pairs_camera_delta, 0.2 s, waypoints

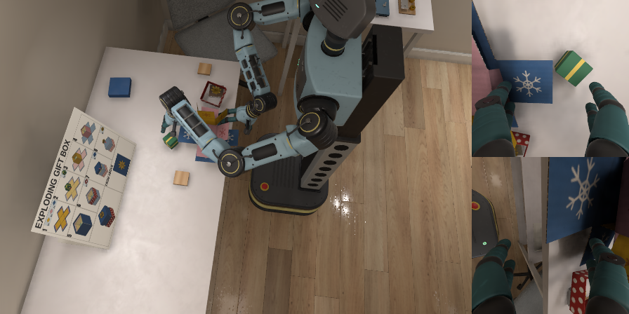R -9 -138 1456, -52 27 81, -85 -26 -46, 112, tips 19 -66 131, 19 66 131, -19 66 131, -19 -66 131. L -219 -114 1388, -3 37 93, -100 -10 1, 112, tips 18 66 131, 19 -66 131, -19 -66 131, -19 66 131. Base. Camera 2118, 2 -37 -93

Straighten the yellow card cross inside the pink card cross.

R: position x=+2 y=+3 z=-2 rotation rx=+0.0 ry=+0.0 rz=-0.1 index index_x=+0 index_y=+0 index_z=+0 middle middle_x=+0 middle_y=+0 middle_z=+0 ring ring_x=+0 ring_y=+0 ring_z=+0 | L: position x=+3 y=+1 z=-2 rotation rx=+0.0 ry=-0.1 rz=-0.4 thumb thumb_x=+0 thumb_y=+0 thumb_z=+0 index index_x=+0 index_y=+0 index_z=+1 middle middle_x=+0 middle_y=-1 middle_z=-1 ring ring_x=+0 ring_y=-1 ring_z=-1 | base forward=+0 left=+0 turn_left=+0.0
